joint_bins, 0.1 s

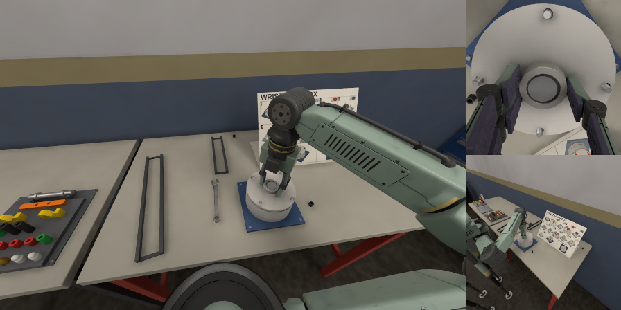R joints 98 105 -66 128 116 -99 -103, 515 -171 101, 0 -1 -100, 67 74 -1, 47. Torso joints 612. Base. Head -8 42. Camera 239 -12 488, 73 -10 -67, -14 -99 0

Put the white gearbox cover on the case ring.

128 128 128 128 128 128 127 76 128 128 128 128 128 128
